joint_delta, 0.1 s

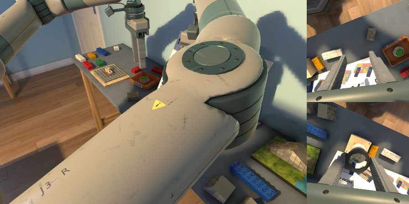R joints 101 -15 -86 46 -82 99 -144, 651 188 214, -2 0 -100, -45 89 1, 58. L joints 115 66 -105 98 101 -97 31, 561 479 208, 0 0 -100, 0 100 0, 56. Torso joints 630. Camera 342 -256 559, 27 77 -58, 92 -38 -6

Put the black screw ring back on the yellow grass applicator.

R491494495495494491500490 L500500500501500500501500
